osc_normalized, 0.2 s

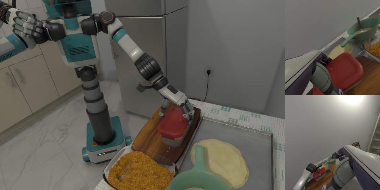R 435 -55 444, 11 86 -51, 99 -3 17, 93, tips 15 -10 122, 21 103 119, 4 105 123, -13 105 119, -28 101 98. L 692 347 94, 13 0 -99, -70 -71 -9, 92, tips 15 7 123, 21 -100 120, 4 -99 123, -13 -100 120, -28 -94 102. Camera 1182 128 538, -84 17 -52, 25 96 -9

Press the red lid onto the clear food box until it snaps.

[0.000, 0.000, 0.000, 0.000, 0.000, 0.000, -1.00, 0.000, 0.000, 0.000, 0.000, 0.000, 0.000, 0.000, 0.000, 0.000, 0.000, 0.000, 0.000, 0.000, 0.000, 0.000, 0.011, 0.015, -0.006, 0.008, 0.021, -0.012, -0.65, 0.000, 0.000, 0.000, 0.000, 0.000, 0.000, 0.000, 0.000, 0.000, 0.000, 0.000, 0.000, 0.000, 0.000, 0.000]
